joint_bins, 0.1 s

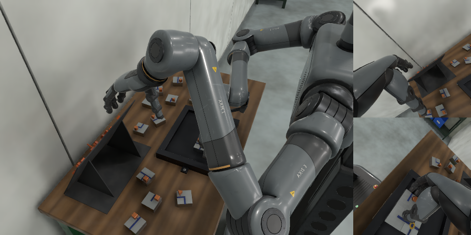R joints 65 19 -78 113 63 -80 12, 342 133 63, 1 -41 -91, -3 91 -41, 54, tips 17 12 124, 27 82 124, 6 82 125, -13 40 66. L joints 21 75 16 126 75 -99 37, 493 354 375, 0 0 -100, -100 0 0, 96, tips 17 13 122, 29 -106 123, 6 -107 125, -18 -107 121. Torso joints 689. Base. Camera 194 770 836, 30 -65 -70, -91 -41 -1

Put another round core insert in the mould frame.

131 128 133 130 132 124 130 149 128 128 128 128 128 128 128 128 128 128 128 128 128 128 128 128 128 128 128 255 128 128 128 128 128 128 128 128 128 128 128 128 128 128 128 128
